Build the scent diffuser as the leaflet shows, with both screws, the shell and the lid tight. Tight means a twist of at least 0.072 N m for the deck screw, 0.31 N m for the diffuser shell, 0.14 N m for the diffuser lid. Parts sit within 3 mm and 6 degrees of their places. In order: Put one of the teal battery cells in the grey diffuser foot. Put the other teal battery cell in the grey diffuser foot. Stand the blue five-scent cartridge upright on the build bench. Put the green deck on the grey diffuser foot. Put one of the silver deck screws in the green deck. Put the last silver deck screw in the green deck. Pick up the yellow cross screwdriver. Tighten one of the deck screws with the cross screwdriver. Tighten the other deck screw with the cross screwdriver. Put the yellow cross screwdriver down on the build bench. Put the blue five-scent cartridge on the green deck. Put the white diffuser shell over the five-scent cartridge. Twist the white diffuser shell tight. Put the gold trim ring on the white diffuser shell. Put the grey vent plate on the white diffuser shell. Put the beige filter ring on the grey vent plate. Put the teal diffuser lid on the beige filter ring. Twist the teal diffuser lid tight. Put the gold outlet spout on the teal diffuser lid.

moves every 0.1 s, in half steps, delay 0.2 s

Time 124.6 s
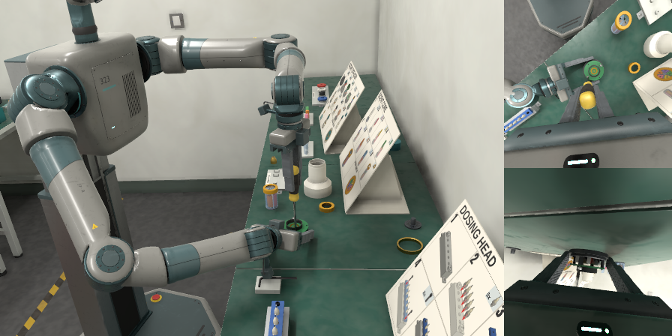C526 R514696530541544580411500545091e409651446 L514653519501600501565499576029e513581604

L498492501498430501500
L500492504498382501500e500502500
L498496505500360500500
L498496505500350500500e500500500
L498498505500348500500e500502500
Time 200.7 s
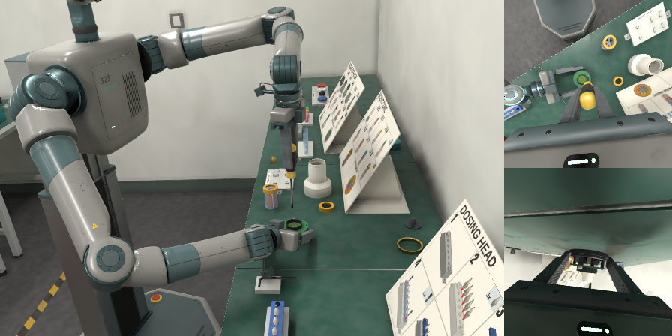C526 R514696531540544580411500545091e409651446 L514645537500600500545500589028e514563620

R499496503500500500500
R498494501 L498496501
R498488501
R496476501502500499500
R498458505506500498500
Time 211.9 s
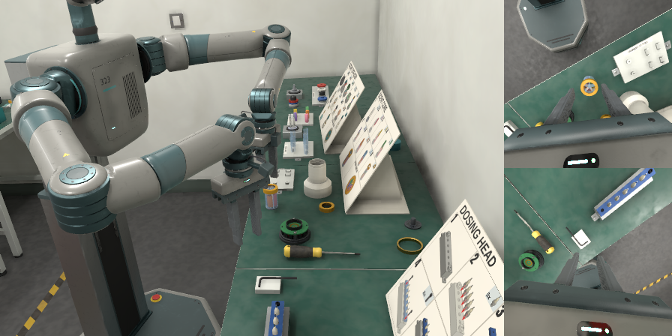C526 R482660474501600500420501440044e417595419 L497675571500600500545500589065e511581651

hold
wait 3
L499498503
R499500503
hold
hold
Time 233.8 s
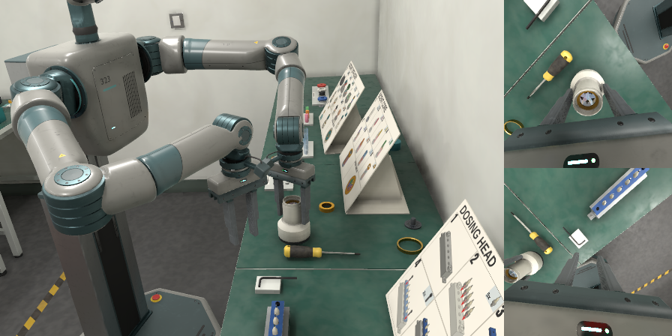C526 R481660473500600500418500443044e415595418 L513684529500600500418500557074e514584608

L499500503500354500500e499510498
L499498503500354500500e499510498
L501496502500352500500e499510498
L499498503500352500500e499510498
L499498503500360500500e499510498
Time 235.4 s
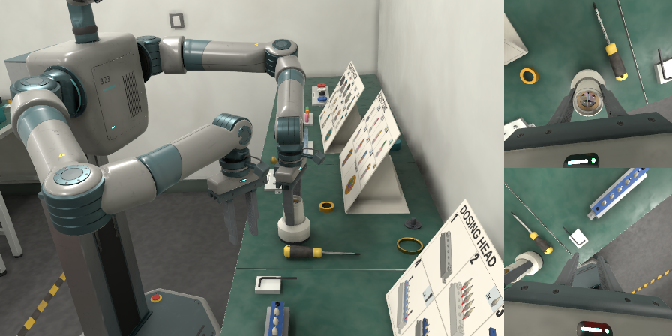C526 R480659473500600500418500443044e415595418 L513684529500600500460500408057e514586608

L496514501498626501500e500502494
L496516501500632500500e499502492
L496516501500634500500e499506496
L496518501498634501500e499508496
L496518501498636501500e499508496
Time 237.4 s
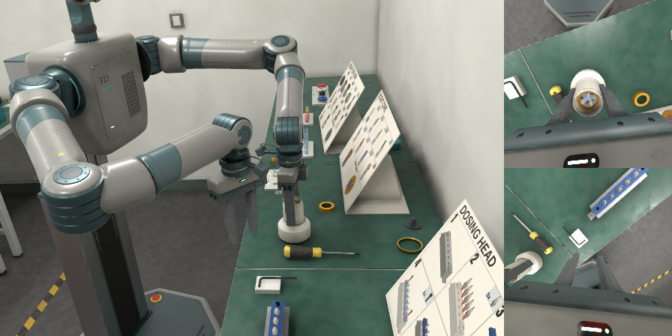C526 R480659473500600500418500443044e416595418 L513684529500600500532500595057e514583607

L496524506500578500500
L496524506500560500500
hold
hold
hold
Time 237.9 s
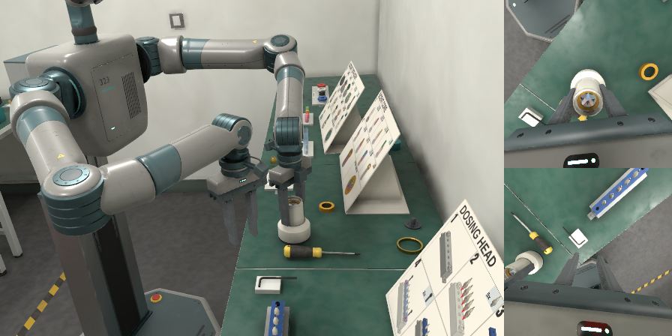C526 R480660473500600500418500443044e416595418 L513684528500600500572500570057e514583607

hold
hold
L498514507
L498506505501506502517
L498504505
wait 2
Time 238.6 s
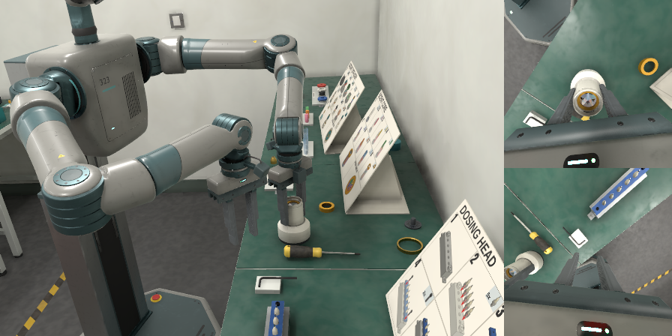C526 R480660473500600500418500443044e416595418 L513684529500600500575500566065e514583607

L497494503
L497488503
L499480503
L501458502
Re503500503 L501434502e501458504
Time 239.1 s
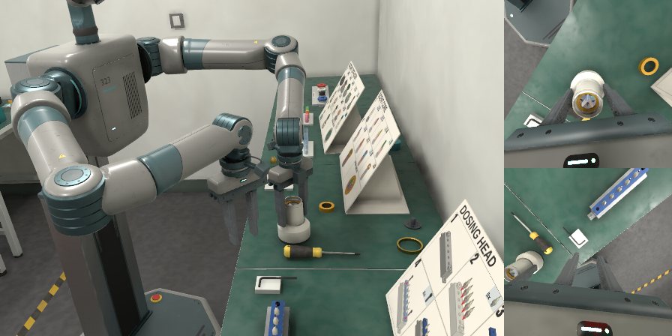C526 R481659473500600500418500443044e415595418 L512685529499600500576500565074e514583607

L501414502
L499406503
L500414504
L500430504
L500452504
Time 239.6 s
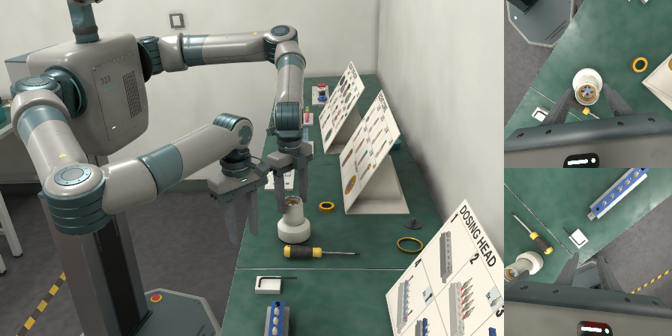C526 R481659473500600500418500443044e415595418 L513672529500600500576501564074e514575609

L499472503
hold
hold
hold
hold
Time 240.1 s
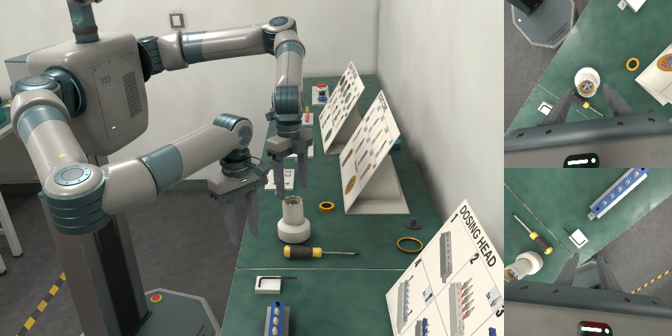C526 R481660473500600500418500443044e415595418 L513663529500600500576500564074e514569611

B502503498
B508510491
B517520481
L504502505500500500500 B526531472
B534539465
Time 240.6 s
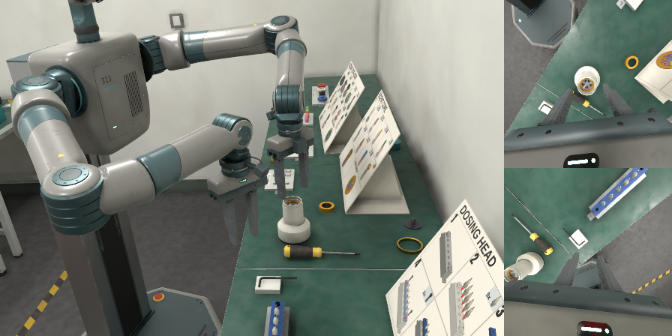C526 R481659472501600500417501444044e416595419 L514662528500600500578500563074e516569610

B538543460
B540545457
B539545457
B536541460
B531535466
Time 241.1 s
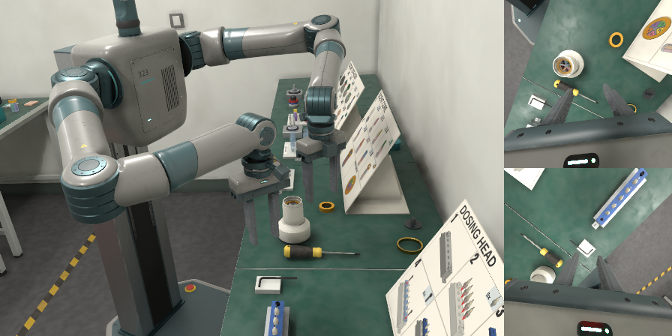C526 R494660470500600500410500457044e420595426 L534663520500600500586500551074e545570602

B524527474
B515518484
B506508493
hold
hold
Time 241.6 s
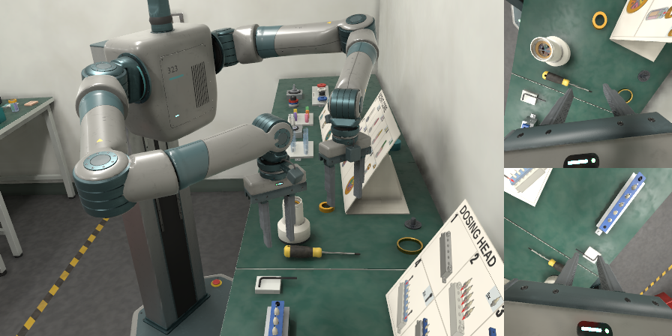C526 R501660467500600500406500466044e423595431 L547663513499600500591501542074e567569591

hold
hold
hold
hold
hold
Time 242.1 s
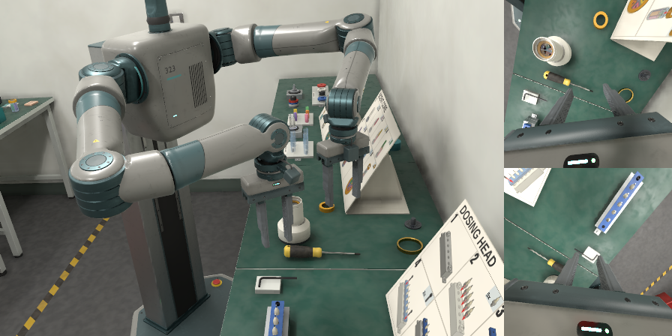C526 R500660467500600500406500466044e423595431 L546663513500600500591500542074e568569591

hold
hold
hold
hold
L506504501500498500510
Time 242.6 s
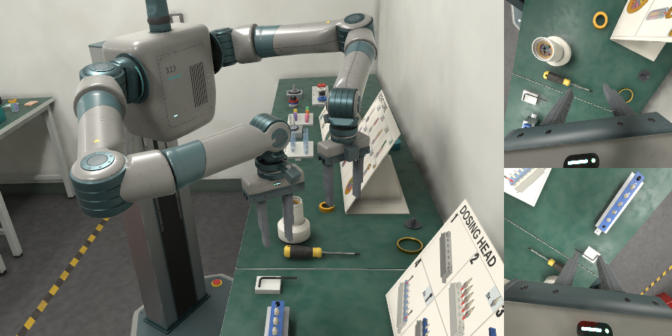C526 R500660467500600500406500466044e423595431 L546663513500600500591500542074e568569591

L516510501500494500500
L538526497500486500500
L561544495500478500500
L583560491500468500500
L598568487499462498500
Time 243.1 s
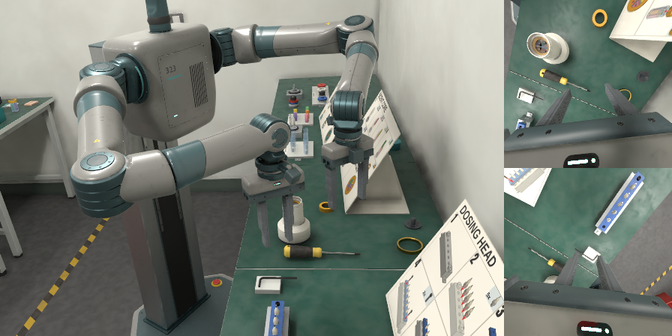C526 R500660467500600500406500466044e423595431 L549665512500600500589500546084e568571591

L606574488499458498500e495558486
L612578489499458498500e490560480
L614580490499458498500e485564474
L613576488499460498500
L597564490498466497500
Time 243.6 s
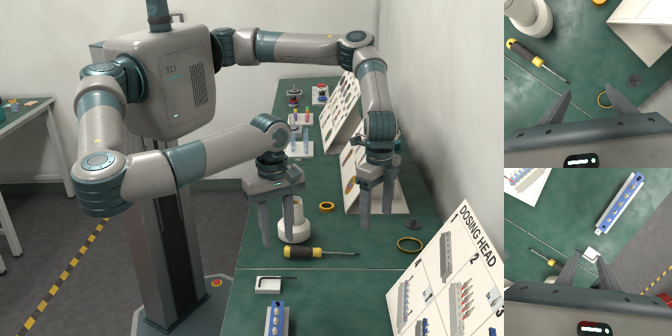C526 R500660467500600500406500466044e423595431 L569679509499600501573500568084e568581590

L576548491498472497500
L549530496499482496500
L528516497
L512506499
L504502499499498498500
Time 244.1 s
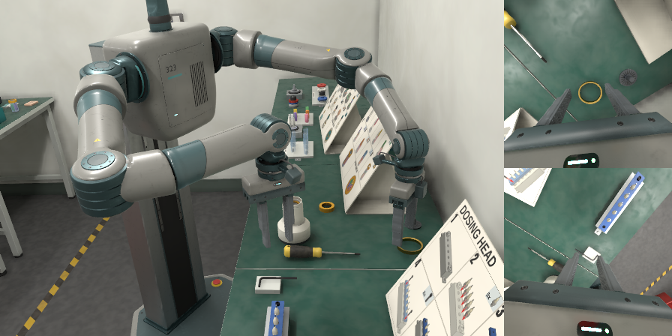C526 R500660467500600500406500466044e423594431 L586691507499600500558500581084e564592584

hold
hold
hold
L503500500
L506506498
L512518496
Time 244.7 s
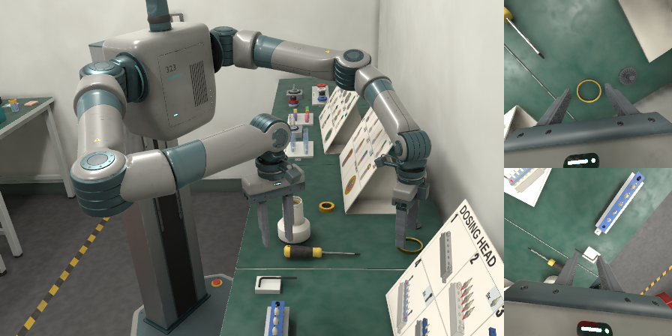C526 R500660467500600500406500466044e423594431 L587691507500600500557500582084e564593583

L515528496
L512532496
L506530498
L500522500
L500512500
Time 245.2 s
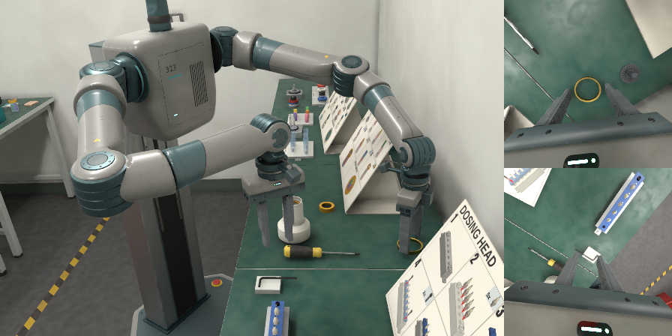C526 R500660467500600500406500466044e423594431 L589696506500600500557500582084e562597581

L498504501
hold
hold
L500498503500500500460
L500498503500500500460
L500498503500500500460
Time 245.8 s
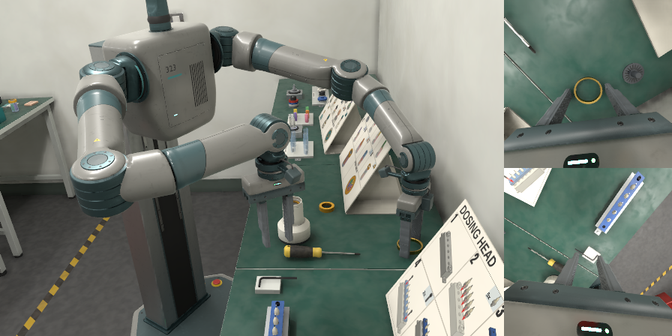C526 R500660467500600500406500466044e423594431 L589699505500600500557500582084e560599579

L498498504500500500490
L497494502500500500490
L495490504500500500490
L497478502
L498466504
L500462503e504476499
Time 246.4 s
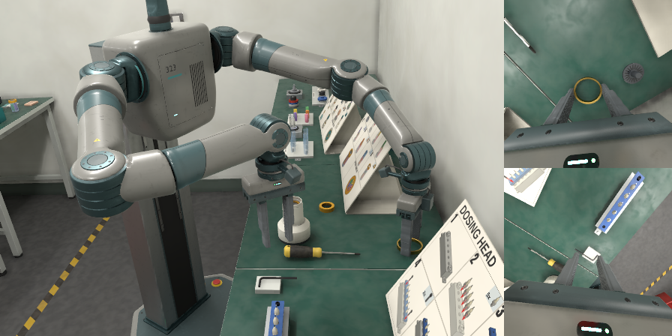C526 R500660467500600500406500466044e423594431 L589698505500600500557500582066e560599579

L500468503
L500478503
hold
hold
hold
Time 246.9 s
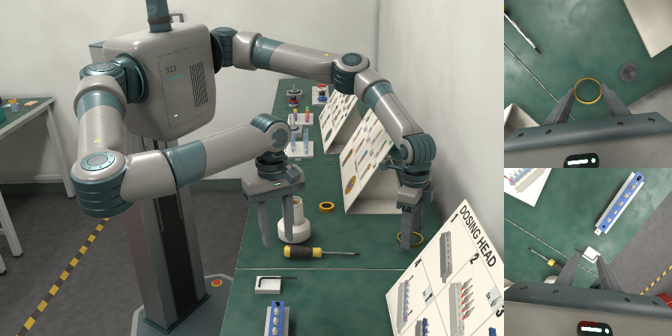C526 R500660467500600500406500466044e423595431 L589693505500600500557500582066e562595581

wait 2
L491494504
L482490506500498500500
L459478515500496500500
L436466525500492500500
L411452534500490500500
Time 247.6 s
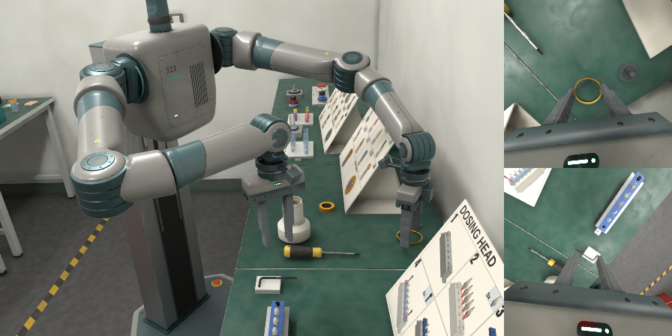C526 R500660467500600500406500466044e423595431 L589692505500600500557500582066e563594581

L389444538498490501500e526444548
L375440540500488503500e521440542
L368436541500488503500
L366436545502488503500
L363434547502488503500
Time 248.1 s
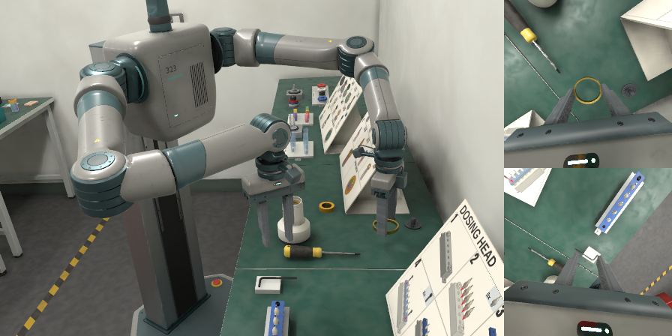C526 R500660467500600500406500466044e423595431 L572683511501600499552500585066e568584591

L366434548502488503500e502448509
L369436548501488502500
L372440546501488502500
L372448546501486502500
L371462544501486502500
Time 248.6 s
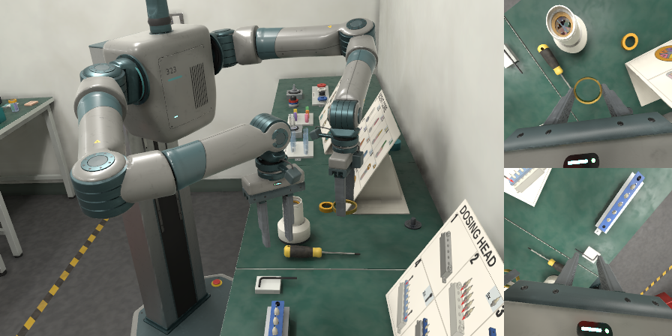C526 R500659467500600500406500466044e423595431 L545671519501600499545500590066e570572595

L372474543501488502500e486480468
L387486536501490502500
L410494530501492502500
L440498520
L464498512
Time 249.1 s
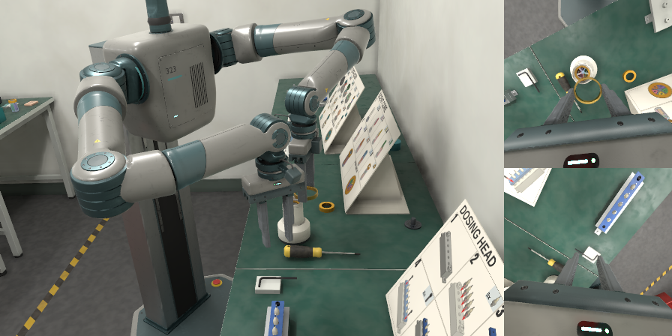C526 R500660467500600500406500466044e423595431 L520664527501600499536501593066e568566592

hold
hold
hold
hold
hold
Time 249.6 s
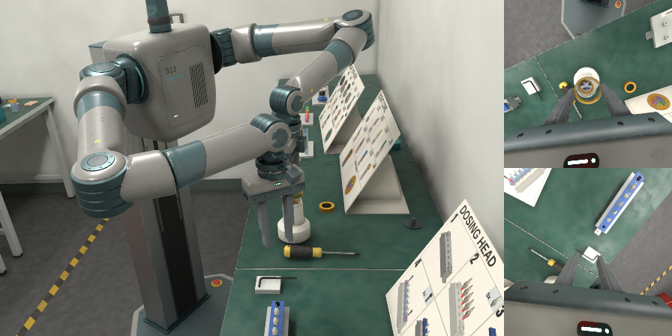C526 R500660467500600500406500466044e423595431 L513664530500600500534500594066e566566588

L500502500
L498508497
L498522494
L497536492
L496550495
L498558497499498498500
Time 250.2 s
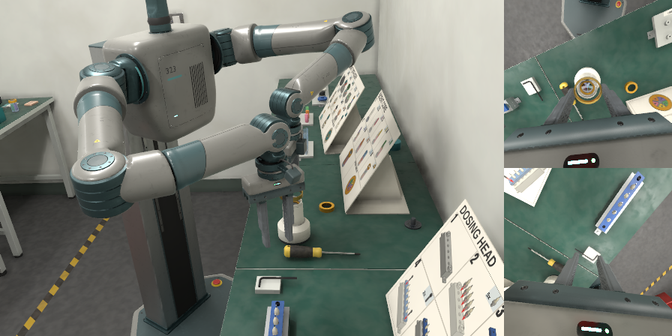C526 R500660467500600500406500466044e423595431 L512666529500600500535500594066e566567588

L497560500
L496560501
L496556501
L496550501
L498538501
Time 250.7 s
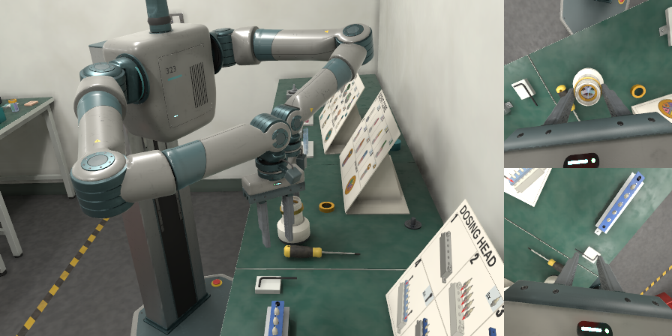C526 R500660467500600500406500466044e423595431 L512678528501600500534500594066e565577585

L500528503e496520495
L500518503e498512497
Le499504498
L497506502
hold
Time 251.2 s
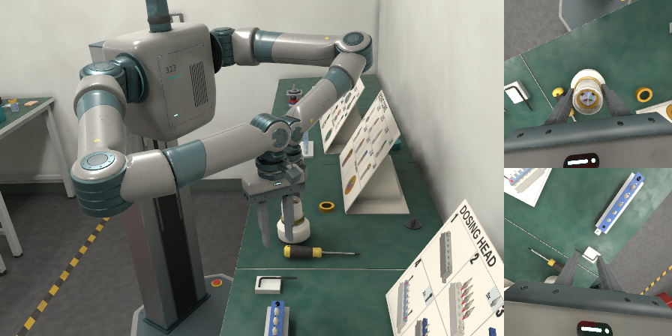C526 R500660467500600500406500466044e423594431 L513684528501600500534500594066e565581584

hold
hold
L495502504501500502514
L495502504501500502510
hold
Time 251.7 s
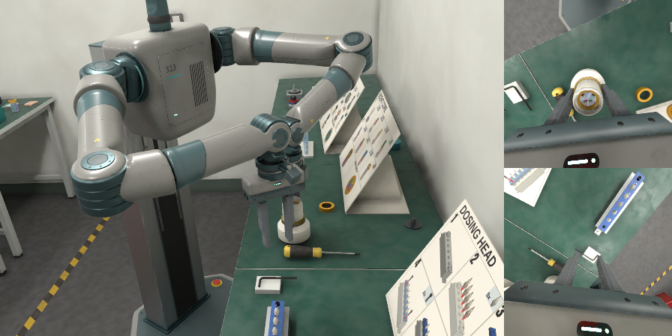C526 R500660467500600500406500466044e423594431 L513684528501600500534500594066e565581584

L498498501
hold
L500492503
L500482503
L501460502
L501436502
